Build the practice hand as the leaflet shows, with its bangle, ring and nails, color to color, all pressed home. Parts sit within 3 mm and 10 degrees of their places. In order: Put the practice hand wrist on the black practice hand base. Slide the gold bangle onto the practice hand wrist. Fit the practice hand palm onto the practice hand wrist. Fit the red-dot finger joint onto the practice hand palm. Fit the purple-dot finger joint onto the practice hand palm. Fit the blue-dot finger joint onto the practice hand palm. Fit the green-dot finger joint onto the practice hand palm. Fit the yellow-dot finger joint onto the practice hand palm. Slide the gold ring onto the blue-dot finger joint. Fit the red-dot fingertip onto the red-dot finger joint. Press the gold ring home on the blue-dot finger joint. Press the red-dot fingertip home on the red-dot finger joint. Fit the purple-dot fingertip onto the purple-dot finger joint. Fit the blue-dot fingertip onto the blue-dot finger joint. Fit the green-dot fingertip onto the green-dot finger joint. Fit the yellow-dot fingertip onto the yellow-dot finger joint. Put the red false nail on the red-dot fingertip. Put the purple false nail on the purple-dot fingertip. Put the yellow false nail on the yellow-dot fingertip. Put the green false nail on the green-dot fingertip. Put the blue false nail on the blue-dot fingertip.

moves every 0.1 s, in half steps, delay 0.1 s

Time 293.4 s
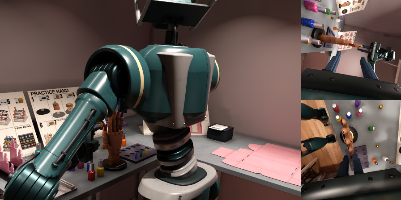C510 R474567559497600501420497560014e534504605 L456580514525500597500400500056e448570386

R515474514
R525480529499498498500
R538490543
R550508554499498498500e580514504
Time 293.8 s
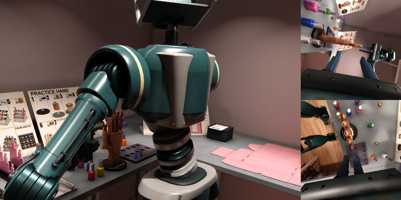C510 R478563564498600500419498559014e540503605 L456580514525500597500400500056e448570386

R557526558499498498500
R556542556
R551552551
R550562546501500498500
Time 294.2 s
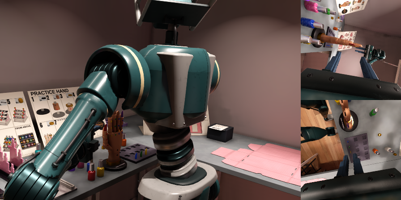C510 R490570576499600499419500558014e557508606 L456580514525500597500400500056e448569386

R548568544
R544574538
R534578528
R523582516
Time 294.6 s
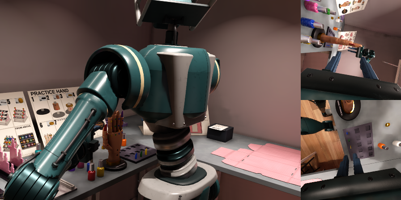C510 R500587585500600499419500558014e572517603 L456580514525500597500400500056e448569386

R513582507
R505576503e484510506
R503572503e480508507
R501558504
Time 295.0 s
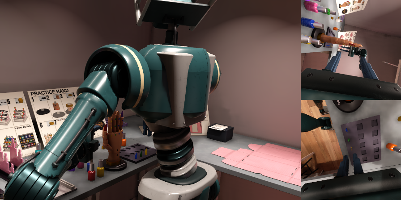C510 R502602586500600499419500558014e571520603 L456580514525500597500400500056e448569386

R499548502
R499538502
R500532500
R500522500
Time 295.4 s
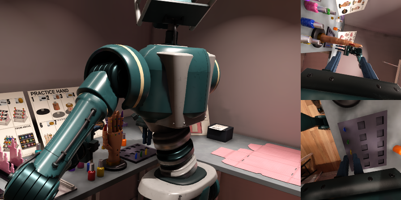C510 R502613587500600500419500558014e567523604 L456580514525500597500400500056e448569386

R500514500
R499506502
hold
R500500500
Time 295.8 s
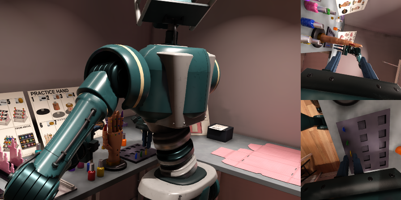C510 R502615587500600500419500558014e566523604 L456580514525500597500400500056e448569386

hold
R500502500500500500503
R501504498
R501506498
R502510501500500500495
R501512502
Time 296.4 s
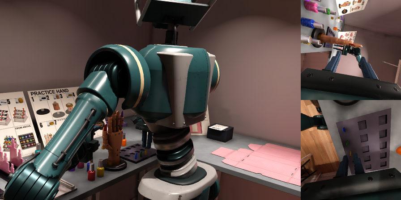C510 R502616587500600500419500558014e566524605 L456580514525500597500400500056e448569386

R502514501
R500514500
R500512500
hold
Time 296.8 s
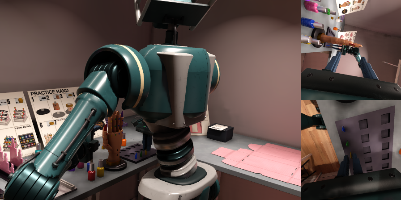C510 R503619587500600500419500558012e565525605 L456580514525500597500400500056e448569386

R500502500
hold
hold
R498500499500500500488
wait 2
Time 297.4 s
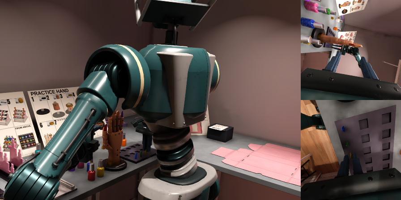C510 R502619587500600500419500558008e564525605 L456580514525500597500400500056e448569386

hold
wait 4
R500498500
R500496500
R498490499
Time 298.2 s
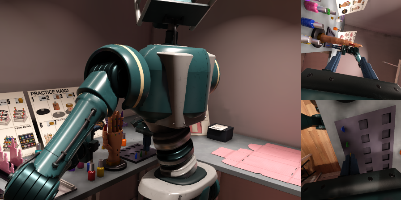C510 R502619587500600500419500558002e564525605 L456580514525500597500400500056e448569386

R499484498
R501474498
R502464501
R500448500
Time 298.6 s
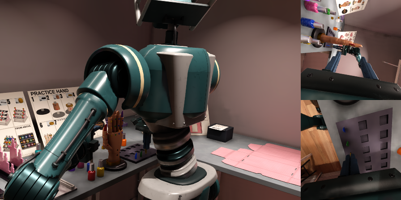C510 R502615586500600500419500558002e567523604 L456580514525500597500400500056e448569386

R499436498
R495420495
R492412492500500500500e516476496
R485410488e504474499 Le498498499
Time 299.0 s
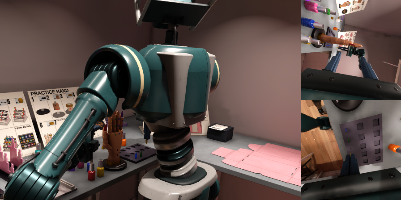C510 R502599586499600500419500558002e572519603 L456580514525500597500400500056e448569386

R477410484501502502500e493476502
R475412477e484478504
R475412471501502502500e476472506
R471418461
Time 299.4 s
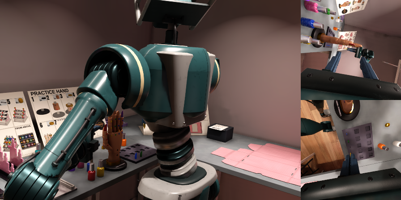C510 R497580582498600501419498559002e569514604 L456580514525500597500400500056e448569386

R464422455
R455428451
R450430448
R448440445
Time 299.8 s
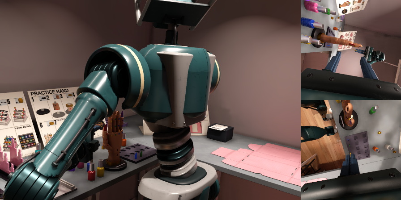C510 R489563572497600501420497560002e555506606 L456580514525500597500400500056e448569386

R449452441e417452495
R446470438e414456488
R444482436
R444492436
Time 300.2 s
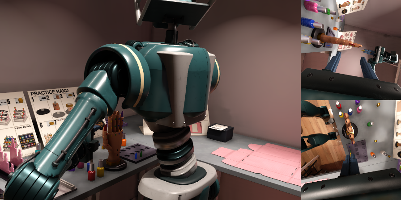C510 R477554559498600501420497560002e536497603 L456580514525500597500400500056e448569386

R448500439
R455510449
R463518461
R475526477
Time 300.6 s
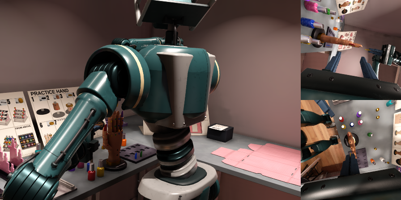C510 R468554548498600501420497560002e523494600 L456580514525500597500400500056e448569386

R487530488
R495530495
R499522498
R500516500
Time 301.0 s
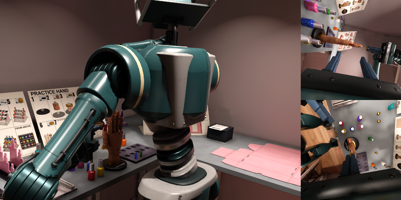C510 R464561545497600501420497560002e516497598 L456580514525500597500400500056e448569386

R500512500
hold
R500502500
hold
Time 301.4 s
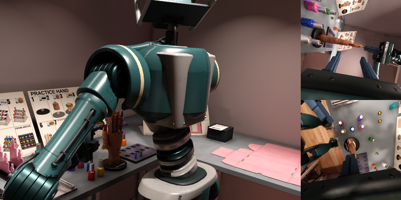C510 R464563545498600501420497560002e516498598 L456580514525500597500400500056e448569386

hold
R501502498
hold
R501506498
R499508498
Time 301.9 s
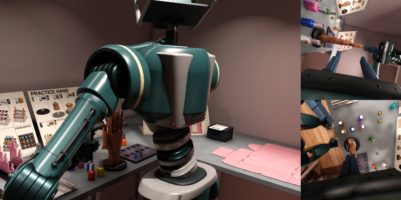C510 R464564544497600501420497560002e516498598 L456580514525500597500400500056e448569386

hold
R500504500
Re501494498
hold
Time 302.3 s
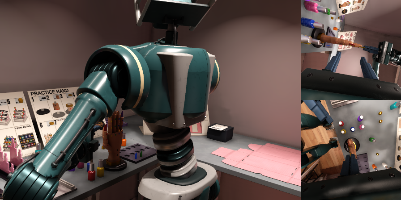C510 R464565544497600501420497560002e516498598 L456580514525500597500400500056e448569386

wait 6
R499500502
hold
hold
hold
hold
R499502502
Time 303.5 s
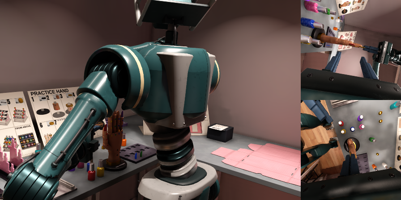C510 R464565544497600501420497560002e516498598 L456580514525500597500400500056e448569386

hold
hold
R500504500
hold
R500506500
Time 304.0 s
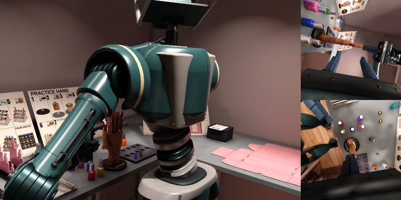C510 R464565545497600501420497560002e516498598 L456580514525500597500400500056e448569386

R500506500
R500506500
hold
hold
R500506500
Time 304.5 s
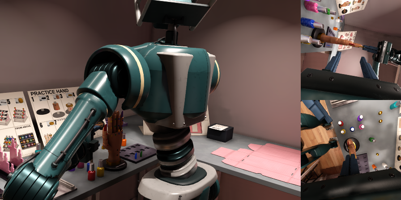C510 R464565545497600501420497560002e516498598 L456580514525500597500400500056e448569386

R500508500
R500510500
R501512498
R501514498
R501514498
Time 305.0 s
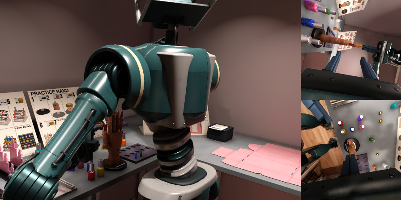C510 R464566544497600501420497560002e515499598 L456580514525500597500400500056e448569386

hold
R501514498
hold
hold
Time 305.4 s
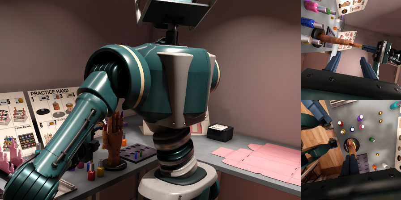C510 R464566544497600502420497560002e515499598 L456580514525500597500400500056e448569386

R500514500
hold
R499512502
R500508500
R500506500
R500504500
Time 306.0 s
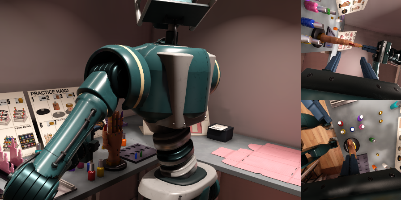C510 R464566544497600501420497560002e515499598 L456580514525500597500400500056e448569386

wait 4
R500502500
hold
R499502502
hold
hold
R500502500500500500514
R500502500500500500512
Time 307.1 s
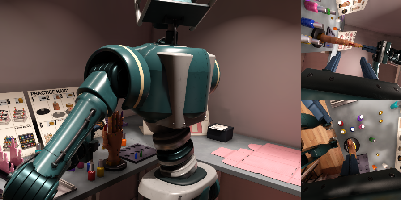C510 R464566545497600501420497560007e515499599 L456580514525500597500400500056e448569386

hold
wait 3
R500492500
R501482502
R504474507
